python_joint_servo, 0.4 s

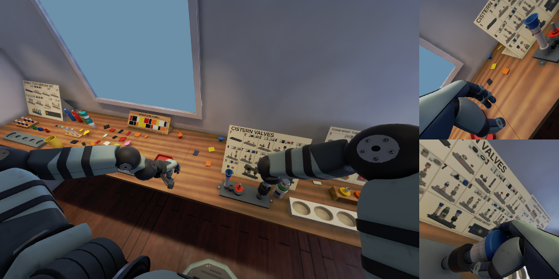R joints 125 -1 32 108 50 10 39, 520 -137 180, 0 0 -100, 87 -50 0, 46, tips 12 11 104, 18 69 105, 3 69 105, -11 67 103. L joints 129 71 40 135 49 30 -42, 420 276 192, 0 0 -100, -100 8 0, 28, tips 13 -19 105, 20 -59 105, 5 -60 105, -8 -34 55. Torso joints 835. Base. Head 16 44. Camera 134 27 752, 69 20 -70, 28 -96 0
right.servo_j([2.184, -0.017, 0.551, 1.880, 0.873, 0.167, 0.673])
right.gripper.move(0.046)
right.move_thumb(0.012, 0.011, 0.104)
right.move_index(0.018, 0.069, 0.105)
right.move_middle(0.003, 0.069, 0.105)
right.move_ring(-0.011, 0.067, 0.103)
left.servo_j([2.246, 1.240, 0.705, 2.363, 0.858, 0.522, -0.739])
left.gripper.move(0.028)
left.move_thumb(0.013, -0.019, 0.105)
left.move_index(0.020, -0.059, 0.105)
left.move_middle(0.005, -0.060, 0.105)
left.move_ring(-0.008, -0.034, 0.055)
torso.move(0.835)
base.move(0.000, 0.000, 0.000)
head.move(0.280, 0.767)

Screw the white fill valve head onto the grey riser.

right.servo_j([2.247, 0.284, 0.354, 1.982, 0.205, 0.302, -0.436])
right.gripper.move(0.048)
right.move_thumb(0.012, 0.010, 0.104)
right.move_index(0.017, 0.070, 0.105)
right.move_ring(-0.011, 0.070, 0.103)
left.servo_j([2.246, 1.243, 0.705, 2.360, 0.857, 0.519, -0.744])
left.move_thumb(0.012, -0.019, 0.105)
